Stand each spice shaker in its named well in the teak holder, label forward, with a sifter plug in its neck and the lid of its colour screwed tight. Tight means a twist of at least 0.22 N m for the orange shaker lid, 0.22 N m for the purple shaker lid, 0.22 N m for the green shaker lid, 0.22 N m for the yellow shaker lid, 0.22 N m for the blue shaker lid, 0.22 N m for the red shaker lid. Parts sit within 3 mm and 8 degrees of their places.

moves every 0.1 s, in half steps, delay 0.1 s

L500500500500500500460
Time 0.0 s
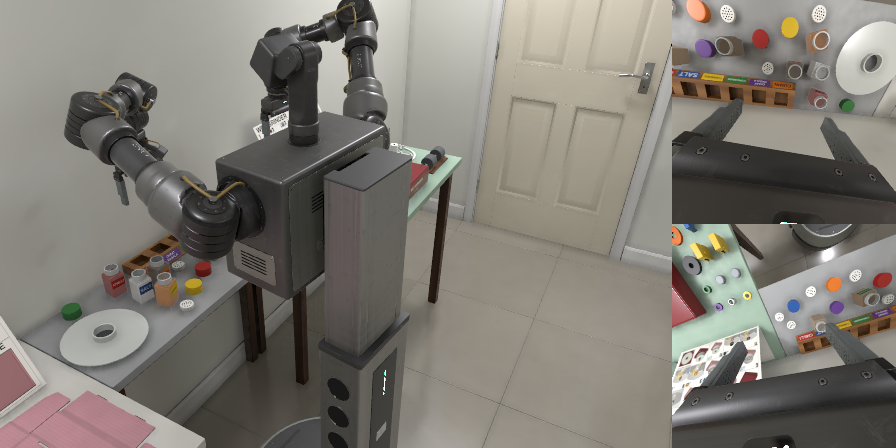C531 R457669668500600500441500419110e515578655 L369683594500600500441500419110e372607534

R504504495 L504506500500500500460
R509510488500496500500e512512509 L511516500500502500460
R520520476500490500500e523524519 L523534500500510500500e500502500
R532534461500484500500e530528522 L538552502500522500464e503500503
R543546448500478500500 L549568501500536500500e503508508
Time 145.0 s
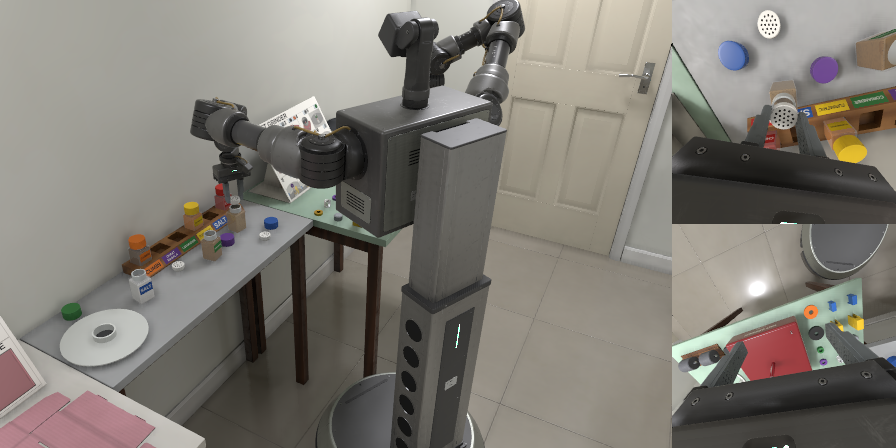C531 R575688697500600500441500419110e629587696 L417724662500600500417500445035e419634604

L500522500
L500518500
L500510500
hold
hold
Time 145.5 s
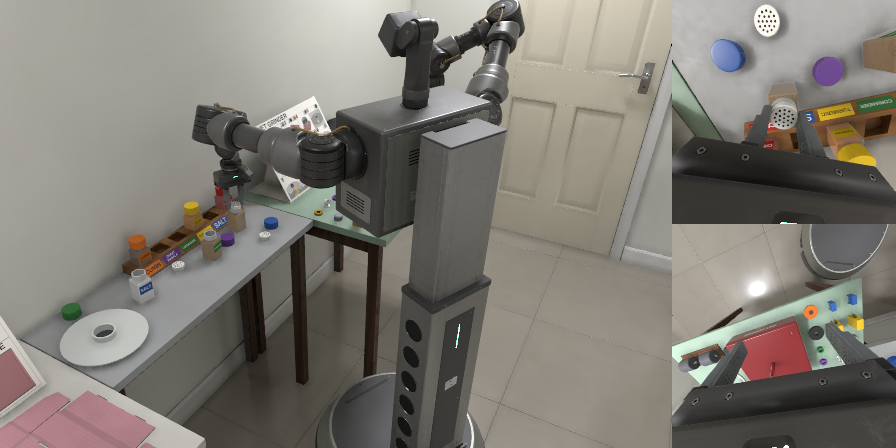C531 R575688697500600500441500419110e629587696 L417728662500600500417500444035e419636605

L500502500500500500525
hold
hold
hold
hold
hold
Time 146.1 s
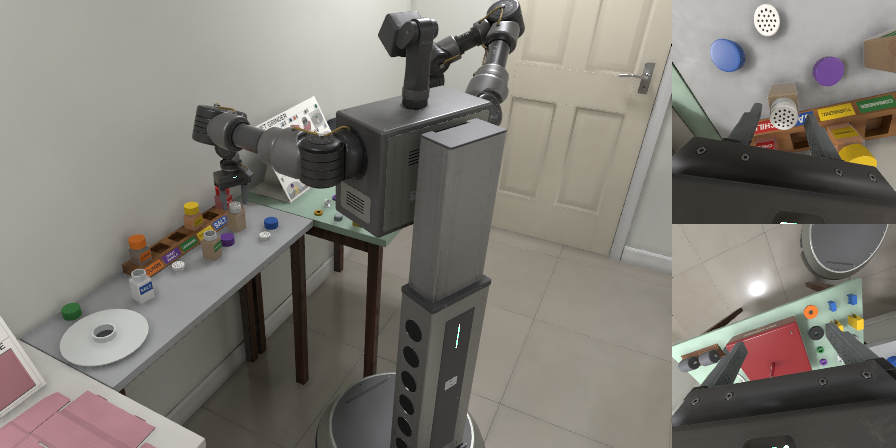C531 R575688697500600500441500419110e629587696 L417728662500600500417500444060e419636605

L504496495
L508490490
L518494475500502500500
L532508456500504500500
L536522445498506499500
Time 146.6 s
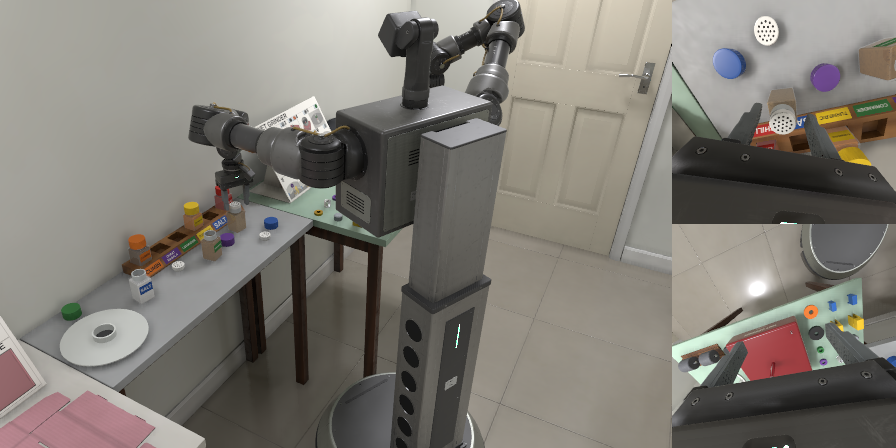C531 R575688697500600500441500419110e629587696 L421728657500600501416500446060e415636600

L527528446499506497500
L510530452501506498500
L488530457500506500500e480506467
L467530462500508500500e482510469
L448532463500508500500e482514469
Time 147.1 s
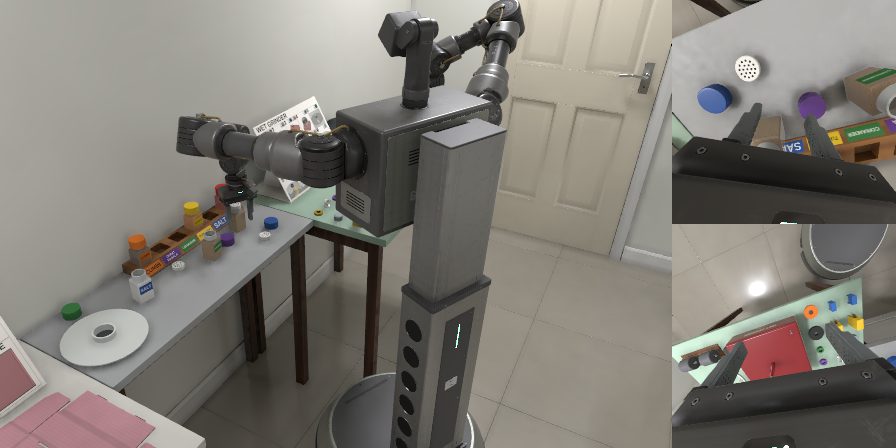C531 R575688697500600500441500419110e629587696 L421736645500600500413500451060e410639591

L446534469500506500500
L458528480
L476518489500502500500
hold
hold
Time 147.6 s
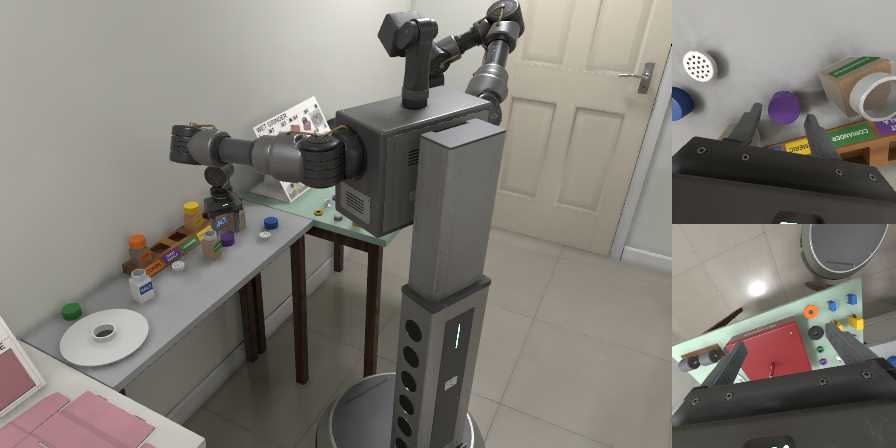C531 R575688697500600500441500419110e629587696 L412742640500600500411500454060e407643587

L500500500
hold
hold
hold
hold
L502506501
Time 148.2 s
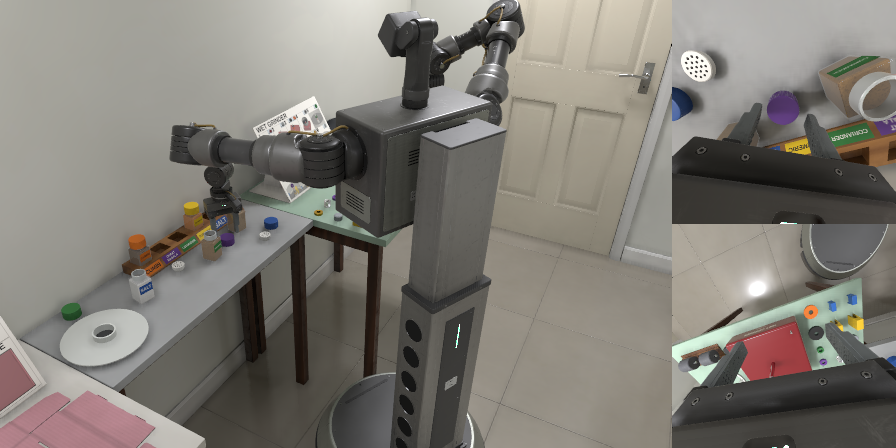C531 R575688697500600500441500419110e629587696 L412742640500600500411500454060e407643587

L502514501
L501524498
L500530500
L500526500
L502518501
